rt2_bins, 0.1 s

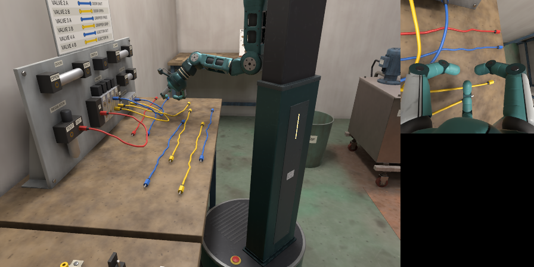R 450 158 892, 67 1 -75, 15 -98 13, 32, tips 0 -24 136, 21 12 136, -21 12 136. Base. Camera -690 864 1290, 71 -56 -42, -62 -78 -2

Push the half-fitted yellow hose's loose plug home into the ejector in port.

0 130 116 126 123 130 116 199 128 128 128 128 128 128 128 128 128 128 128 128
